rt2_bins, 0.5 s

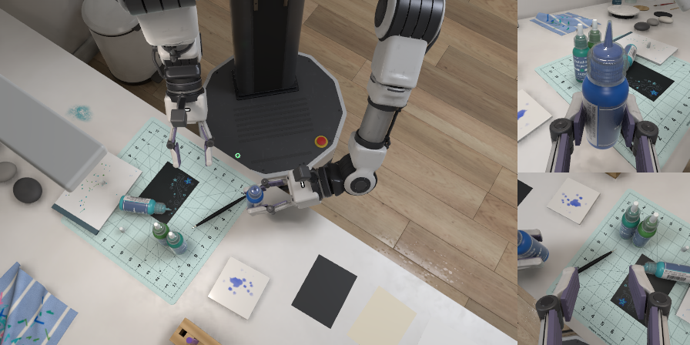R 472 -262 194, 64 -8 -77, -12 -99 0, 49. L 550 -156 107, 0 -97 -26, -100 0 1, 33. Camera 858 -200 1030, -37 7 -93, 18 98 0

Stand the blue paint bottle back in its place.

0 141 179 152 129 128 195 124 128 128 128 128 128 128 193
